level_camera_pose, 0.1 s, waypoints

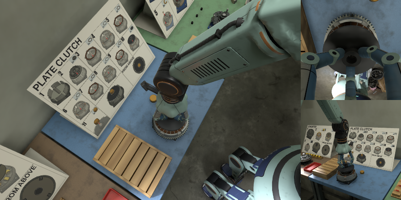R 33 643 234, 1 100 0, 88 -1 47, 27, tips 0 -21 146, 20 11 146, -19 10 146. Base. Camera 747, -5 91 41, 100 6 0
R508661309501600500588499547027t500500500i500500500m500500500 B500500500

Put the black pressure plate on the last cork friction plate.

R508663309500600500588500547013t500520490i473486484m527488484
